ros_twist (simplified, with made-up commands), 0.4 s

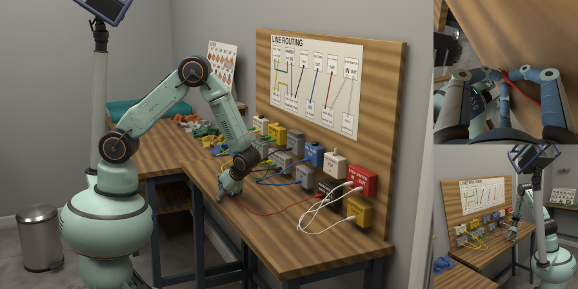R 344 -42 9, -12 65 -75, 14 -74 -66, 15, tips 0 -15 132, 14 6 132, -15 6 133. Base. Camera -231 -1573 714, 33 90 -29, 94 -35 -2

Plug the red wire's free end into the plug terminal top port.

twist: {linear: {x: 0.000, y: 0.000, z: 0.000}, angular: {x: 0.00, y: 0.00, z: 0.00}}
gripper: {position: 0.000}
thumb: {thumb_x: 0.000, thumb_y: 0.005, thumb_z: -0.004}
index: {index_x: -0.010, index_y: -0.006, index_z: -0.007}
middle: {middle_x: 0.010, middle_y: -0.007, middle_z: -0.007}
cmd_vel: {linear: {x: 0.000, y: 0.000}, angular: {z: 0.000}}
